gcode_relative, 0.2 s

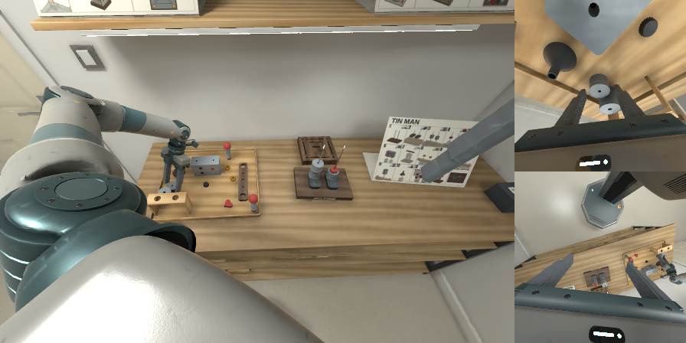R 410 -106 1360, -4 19 -98, -26 95 19, 128. L 312 666 837, -47 1 -88, -1 -100 0, 67. Base. Head 36 51. Camera 116 47 1582, 51 37 -78, 59 -81 0

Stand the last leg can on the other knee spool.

T2 G91 G1 X0.7 Y0.5 Z-7.3
